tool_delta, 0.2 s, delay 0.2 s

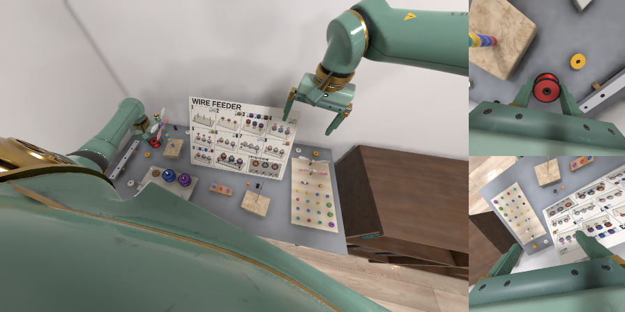R 203 318 314, 0 100 0, -89 0 45, 110. L -396 616 478, 0 100 0, -96 0 -28, 49. Base. Head 27 57. Camera 642, 0 84 54, 100 0 0

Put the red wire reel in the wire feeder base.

R501500500500500500500 L529523456500501502490 B500500500
